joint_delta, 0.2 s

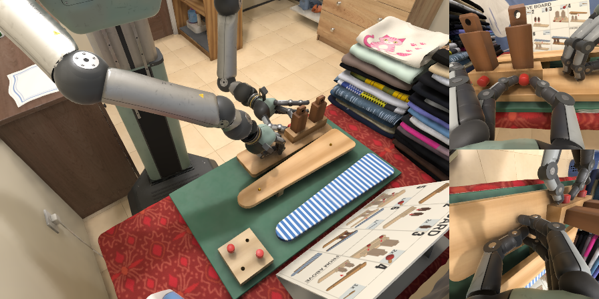R joints 63 -18 -116 54 -30 4 64, 393 317 45, -9 58 -81, -13 80 59, 0, tips 0 -1 141, 23 -1 142, 0 11 148, -23 3 145. L joints -34 29 -29 80 63 26 128, 328 411 51, 97 24 0, 23 -95 -19, 17, tips 0 18 145, 23 -99 132, 0 -16 147, -23 -99 133. Torso joints 825. Camera 868 -22 730, -61 22 -76, 41 91 -6

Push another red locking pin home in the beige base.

R489491492482502501496500t500498501i500505504m500491497r500500501 L503500502501499495499483t500487494i500502502m500523489r500502501
